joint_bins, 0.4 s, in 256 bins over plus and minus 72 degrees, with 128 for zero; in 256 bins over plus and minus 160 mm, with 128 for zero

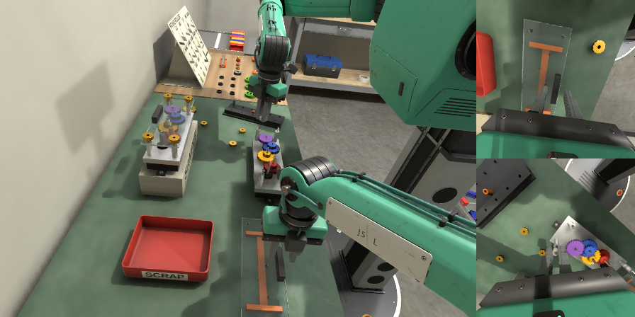R joints 78 37 -100 125 72 -82 44, 414 -112 127, 0 -1 -100, -73 69 0, 12. L joints 52 72 -84 127 62 -73 149, 382 334 58, 0 0 -100, -100 0 0, 34. Torso joints 707. Base. Camera 519 657 552, -5 -79 -62, -99 -2 10

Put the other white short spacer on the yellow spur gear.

125 106 130 121 128 123 156 0 128 128 128 128 128 128 128 80 129 128 128 128
